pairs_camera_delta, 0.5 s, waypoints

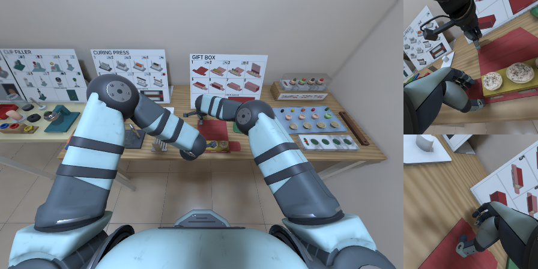R -10 -85 776, 1 65 76, -7 -76 64, 31, tips 13 9 91, 13 68 91, 5 37 62, -8 34 55. L -33 59 662, 21 47 86, 42 75 -51, 40, tips 12 -13 104, 18 -65 105, 3 -66 105, -10 -66 102. Base. Head 0 54. Camera 606, 0 -58 -82

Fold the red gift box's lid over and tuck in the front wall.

R: position x=+0 y=+10 z=+11 grip=+1 thumb thumb_x=+0 thumb_y=+0 thumb_z=+0 index index_x=+0 index_y=+0 index_z=+0 middle middle_x=+0 middle_y=+0 middle_z=+1 ring ring_x=+0 ring_y=+0 ring_z=+0 | L: position x=+2 y=+10 z=+13 grip=+1 thumb thumb_x=+0 thumb_y=+0 thumb_z=+0 index index_x=+0 index_y=+0 index_z=+0 middle middle_x=+0 middle_y=+0 middle_z=+0 ring ring_x=+0 ring_y=+0 ring_z=+0
